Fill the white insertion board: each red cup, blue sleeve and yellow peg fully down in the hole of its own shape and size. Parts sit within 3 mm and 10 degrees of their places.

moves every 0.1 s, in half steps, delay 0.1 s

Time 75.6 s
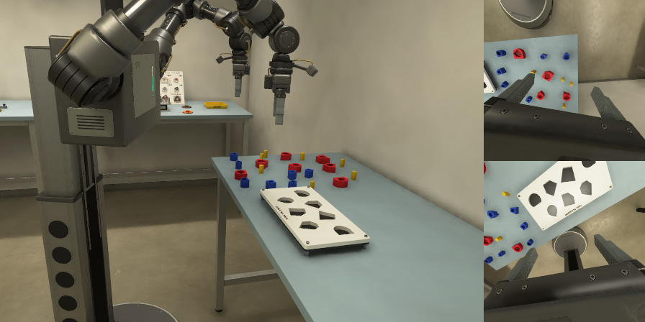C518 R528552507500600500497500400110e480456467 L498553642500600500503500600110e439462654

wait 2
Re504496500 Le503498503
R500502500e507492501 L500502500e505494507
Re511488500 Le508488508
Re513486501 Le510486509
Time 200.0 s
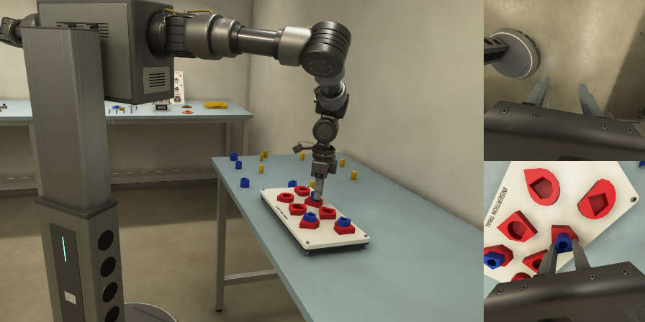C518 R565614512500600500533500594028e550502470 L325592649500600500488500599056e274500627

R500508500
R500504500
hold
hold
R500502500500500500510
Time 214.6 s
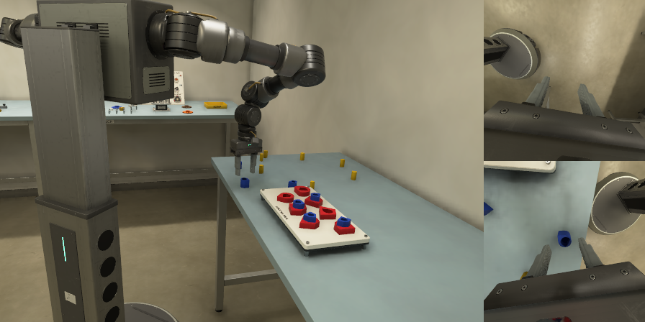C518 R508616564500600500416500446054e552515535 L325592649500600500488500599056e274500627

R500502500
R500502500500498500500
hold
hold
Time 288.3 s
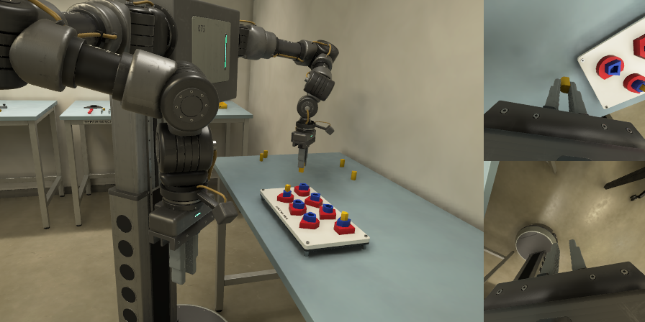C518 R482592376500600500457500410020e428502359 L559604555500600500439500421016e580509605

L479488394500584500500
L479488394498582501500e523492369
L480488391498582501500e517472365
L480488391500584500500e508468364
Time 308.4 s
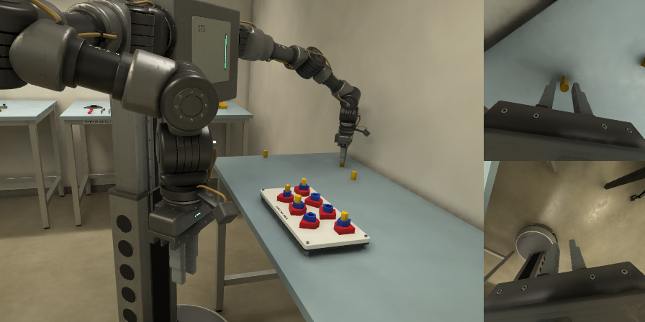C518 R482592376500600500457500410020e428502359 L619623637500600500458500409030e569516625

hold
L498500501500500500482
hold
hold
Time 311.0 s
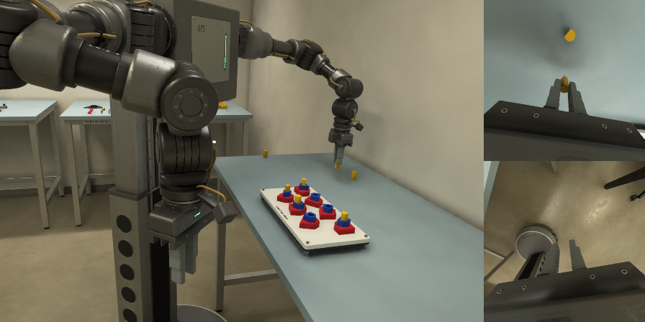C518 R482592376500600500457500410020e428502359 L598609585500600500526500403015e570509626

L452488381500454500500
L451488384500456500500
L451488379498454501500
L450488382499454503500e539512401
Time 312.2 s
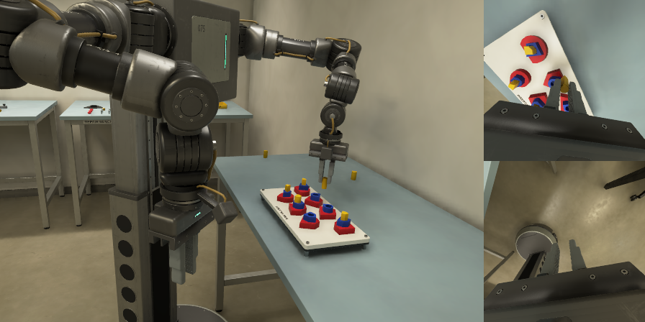C518 R482592376500600500457500410020e428502359 L568601510500600501595501468015e585506558

L452488386500456500500e472488382
L456488390500458500500e466492388
L459494402498462501500
L467502421498468501500
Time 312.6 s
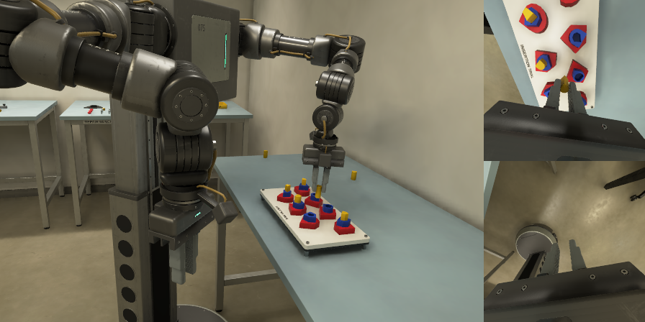C518 R482592376500600500457500410020e428502359 L559599489499600500600501495015e581505540

L474508439500476500500
L484516463499486498500
L492518482499492498500
L500514494
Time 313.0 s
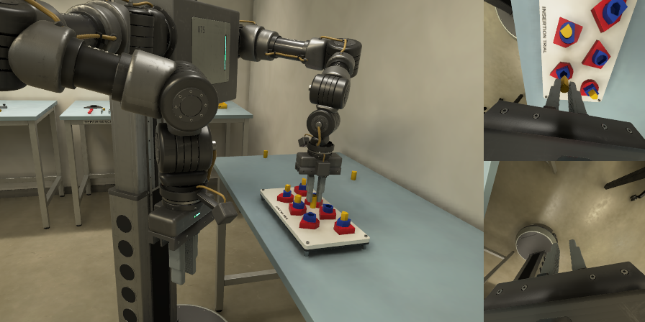C518 R482592376500600500457500410020e428503359 L554601476499600500599500513015e575508527

hold
hold
hold
hold
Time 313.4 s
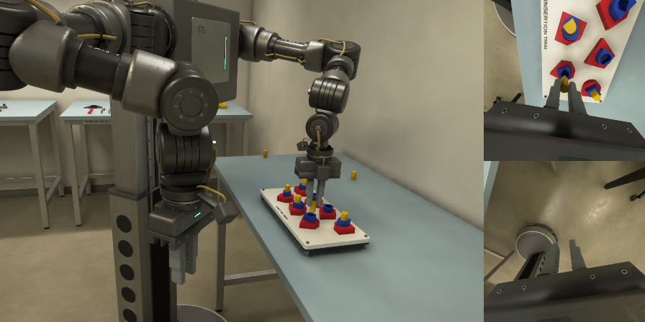C518 R482592376500600500457500410020e428503359 L554603475500600500599500515015e574509526

L499500503
L499504503
L498506505
L499506507
L499506509
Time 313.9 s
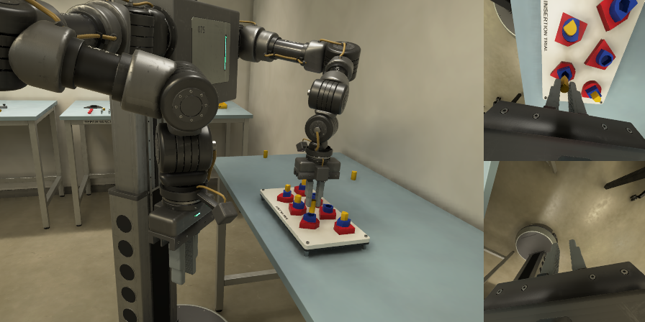C518 R482592376500600500457500410020e428503359 L553604476500600500599500515015e574510527

L500508506
L500510504
L500510504
L499510503
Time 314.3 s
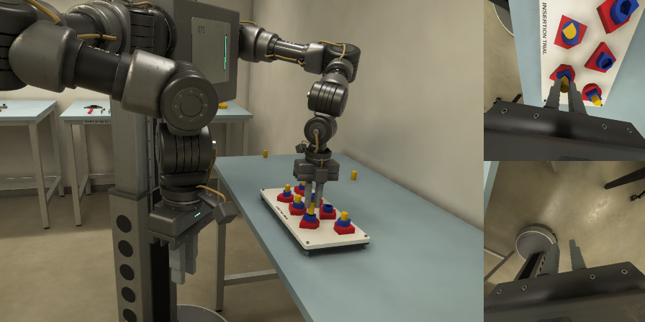C518 R482592376500600500457500410020e428503359 L553606477500600500599500515015e574512527

L501510502
L500510500
L500510500
L500510500
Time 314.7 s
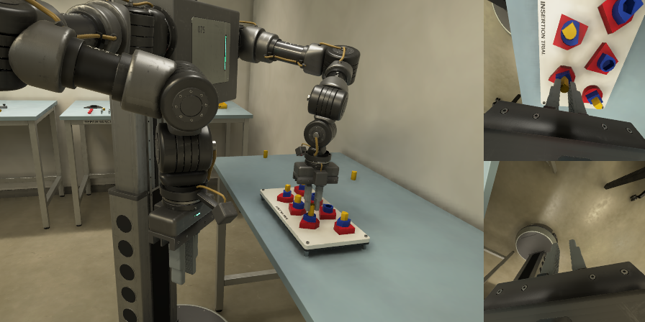C518 R482592376500600500457500410020e428503359 L553608477500600500599500515015e574513527

L500510500
L500510500
L500508500
L500506500
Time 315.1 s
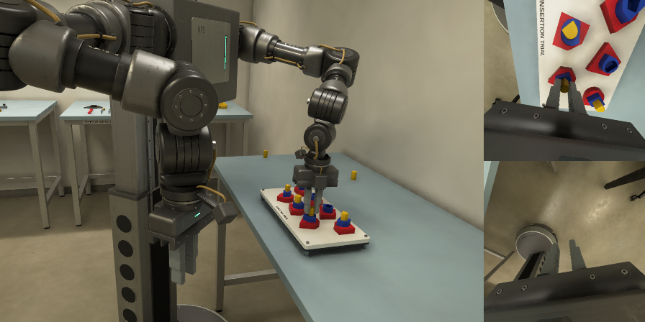C518 R482592376500600500457500410020e428503359 L553610477500600500599500515015e574514527

hold
hold
L498500501500500500510
hold
hold
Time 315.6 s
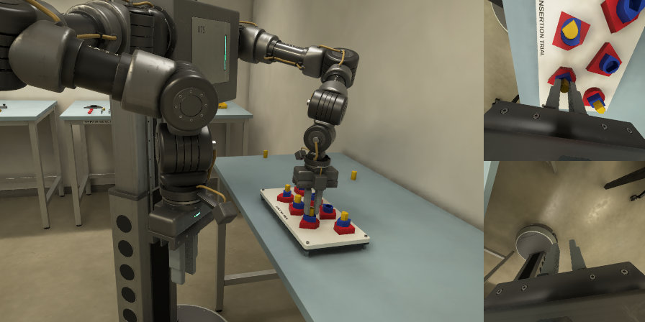C518 R482592376500600500457500410020e428503359 L553610477500600500599500515025e574515527

hold
L501498502
L501484502
L503470501
L506462510500498500500
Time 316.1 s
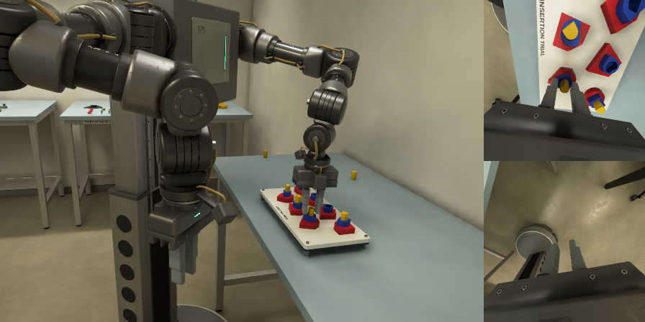C518 R482592376500600500457500410020e428503359 L553608477500600500599500515025e574513528

L513462527500494500518
L530474557500486500500e530474555
L548490582500478500500
L557502600499474503500
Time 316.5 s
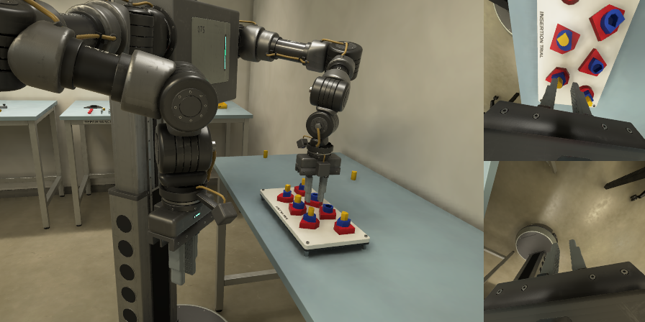C518 R481592376500600500457500410020e428502359 L556602482500600500598500520033e578509534

L560508607499472503500
L562510611500472500500
L558510608502472499500e519496611
L560510607502472499500e512494610
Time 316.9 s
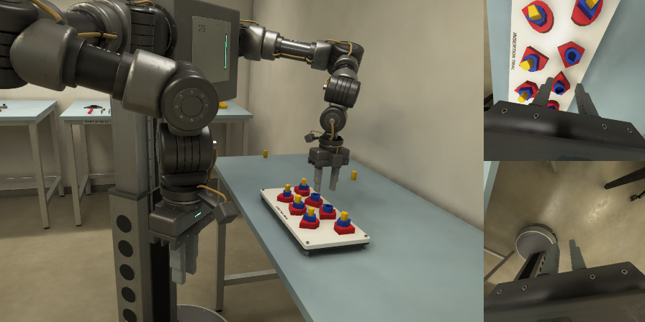C518 R482592376500600500457500410020e428502359 L570604507500600499591501541043e586509563

L561510604500472500500e504496613
L562512611500472500500e497500616
L562510611500472500500e491496608
L561510609500472500500
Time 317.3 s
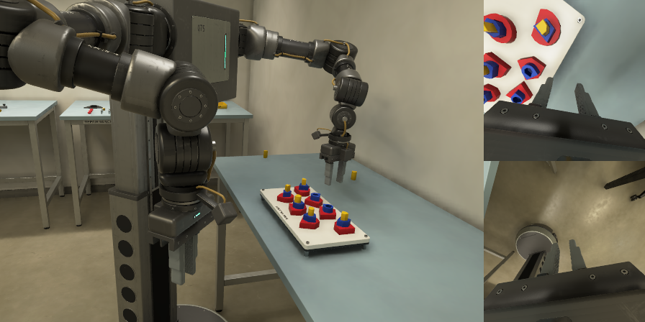C518 R482592376500600500457500410020e428502359 L583606529500600499581501558043e585508586

L560510607500472500500
L560510607500472500500
L561510609500470500500
L561510609500472500500e475496569
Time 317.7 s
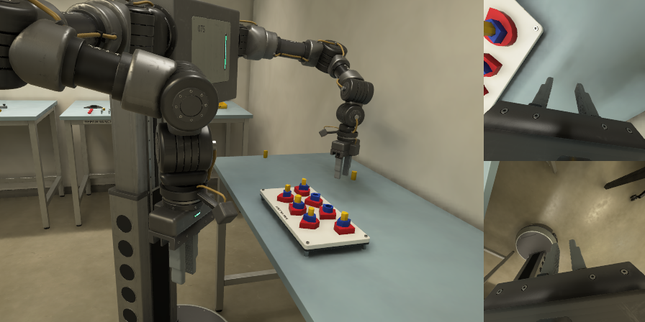C518 R482592376500600500457500410020e428502359 L595608552499600499568501574043e580508605

L560512607502472499500e476492558
L560510607502472499500e479496548
L559510605500472500500e480498541
L556510598499474498500
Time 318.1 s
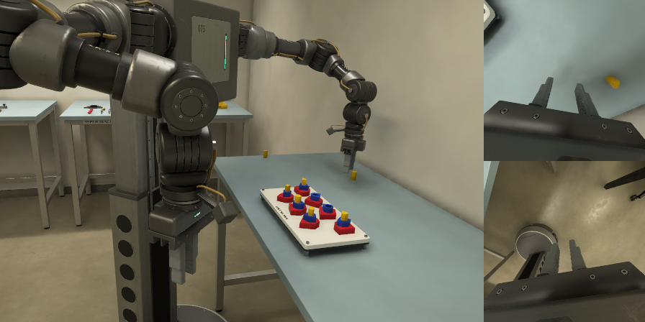C518 R482592376500600500457500410020e428502359 L607610572499600500553501585043e577508614

L551512589501476497500
L541514576502480499500
L535516557500486500500
L522518536500490500500
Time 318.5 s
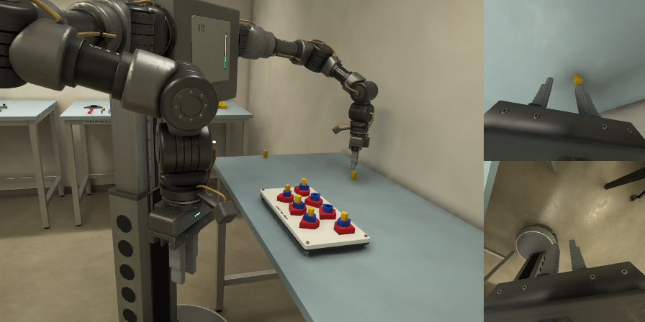C518 R482592376500600500457500410020e428502359 L618613592500600499536501593043e574510618

L510516520
L505508507
L501504502
hold
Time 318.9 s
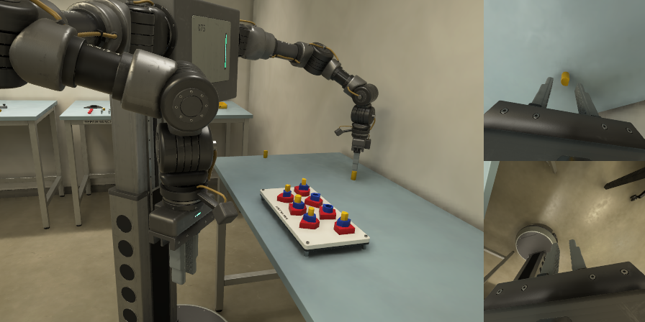C518 R482592376500600500457500410020e428502359 L620616596500600499533501594043e574511618

hold
hold
L501508502500498500488
L501516502
L500526500
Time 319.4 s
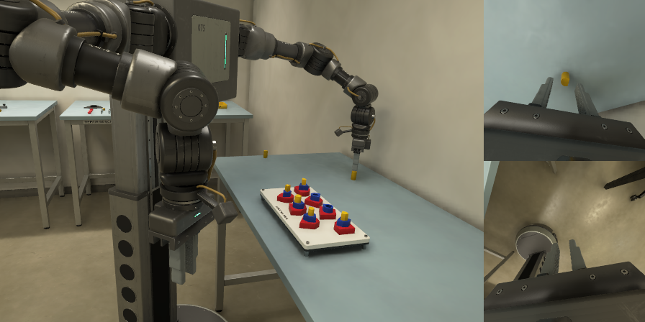C518 R482592376500600500457500410020e428502359 L620617596500600499533501595039e574512617

L500530500
L500528500
L502518499
L500508500
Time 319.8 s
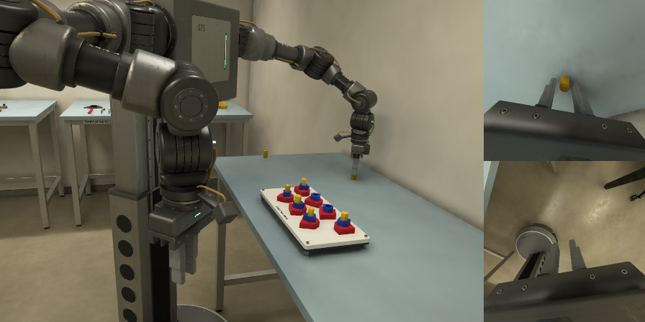C518 R482592376500600500457500410020e428502359 L620622596500600499533501595031e575515615

hold
hold
L500500500500500500482
hold
hold
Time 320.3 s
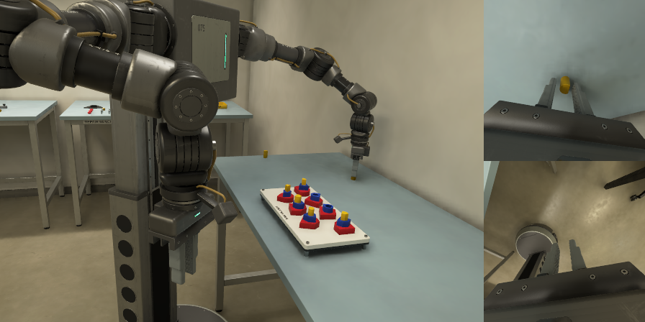C518 R482592376500600500457500410020e428502359 L620623596500600499533501595031e575516615

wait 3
L500500500500500500496
hold
hold
L497482499
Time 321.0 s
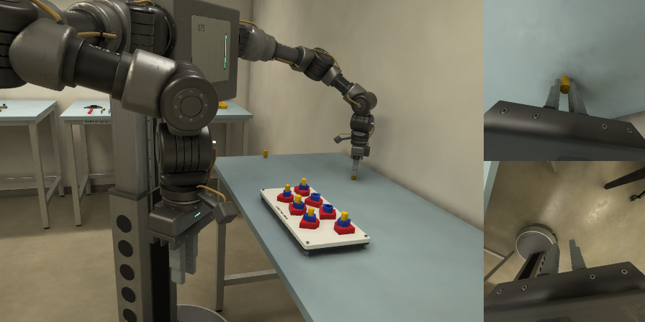C518 R482592376500600500457500410020e428502359 L621623596500600499533501595016e575516615

L494466492500504500500
L484454468500516500500
L470454439500528500500e504464505
L457462414500540500500e510466492
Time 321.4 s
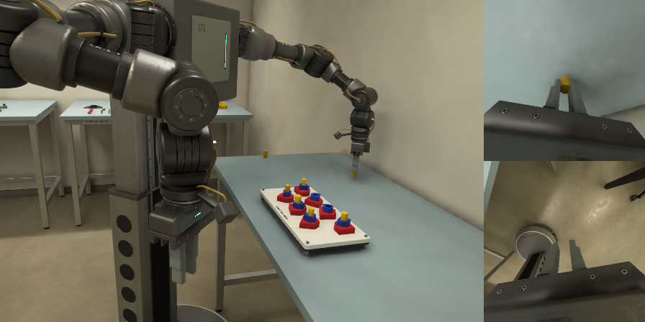C518 R482592376500600500457500410020e428502359 L618616592500600499540501592016e575510617

L448474398500548500500
L445480389500552500500
L442484388501554502500
L445484389501552502500
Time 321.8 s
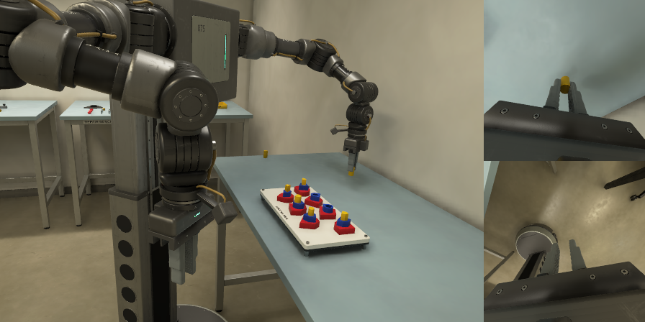C518 R482592376500600500457500410020e428502359 L608611570500600500569500573016e578507611

L445484389498552501500e528488432
L445484389500552500500e527490424
L442484388500554500500e524496414
L442484388501554502500e521498406
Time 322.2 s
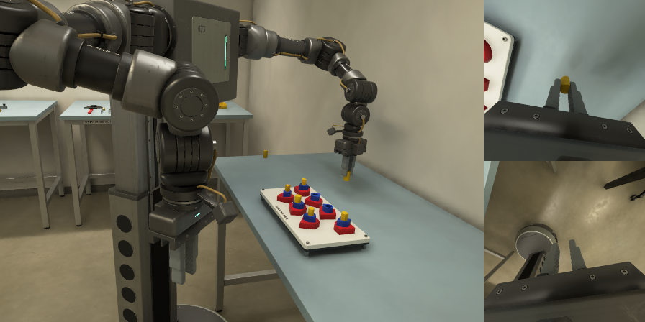C518 R482592376500600500457500410020e428502359 L598608550500600500589500546016e583506600

L443486390501552502500e517496402
L445484391500552500500e512494399
L445484389498552501500e507488393
L445484389498552501500
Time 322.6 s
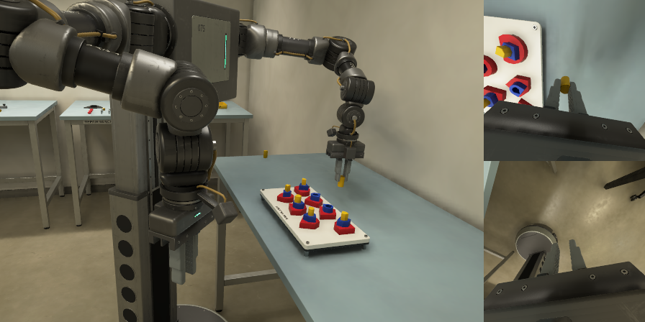C518 R482592376500600500457500410020e428502359 L584604524500600500600500504016e587504574

L446484392500550500500
L448484398500548500500
L454490411500542500500
L463496427500536500500
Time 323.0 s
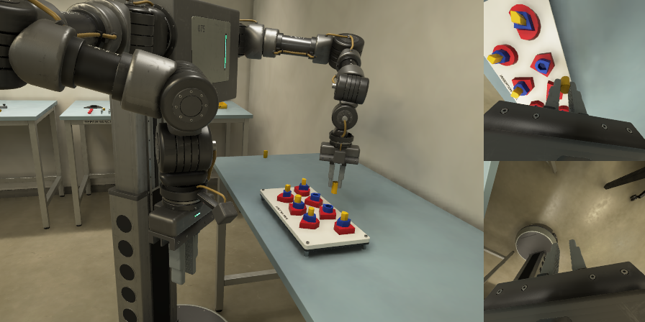C518 R482592376500600500457500410020e428502359 L575601504500600500596500473016e585503557

L471502441498528501500
L482508462498518501500
L490512480500510500500
L497510493
